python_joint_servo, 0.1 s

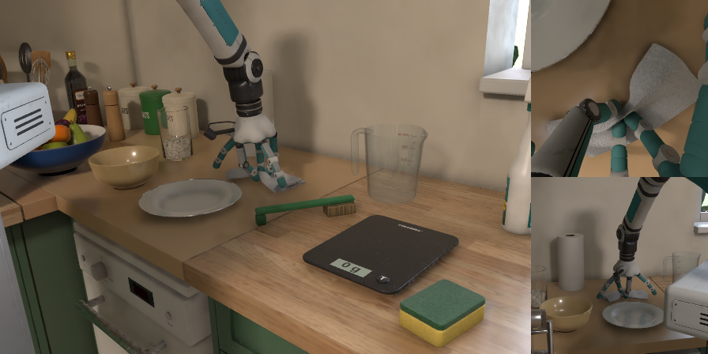R joints 35 62 77 -2 34 12, 594 -379 22, 8 -8 -99, 70 -70 12, 10, tips 0 -11 148, 112 -36 129, 7 12 149, -9 11 149, -110 -36 130. Torso joints 863. Camera -507 -408 390, 95 1 -32, -1 -100 -5
arm.servo_j([0.610, 1.079, 1.347, -0.038, 0.599, 0.204])
arm.gripper.move(0.010)
arm.move_thumb(0.000, -0.011, 0.148)
arm.move_index(0.112, -0.036, 0.129)
arm.move_middle(0.007, 0.012, 0.149)
arm.move_ring(-0.009, 0.011, 0.149)
arm.move_little(-0.110, -0.036, 0.130)
torso.move(0.863)

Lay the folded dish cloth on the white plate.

arm.servo_j([0.611, 1.078, 1.336, -0.020, 0.645, 0.189])
arm.gripper.move(0.000)
arm.move_thumb(0.000, -0.002, 0.143)
arm.move_index(0.111, -0.036, 0.130)
arm.move_middle(0.005, 0.006, 0.147)
arm.move_ring(-0.004, 0.006, 0.147)
arm.move_little(-0.111, -0.037, 0.129)
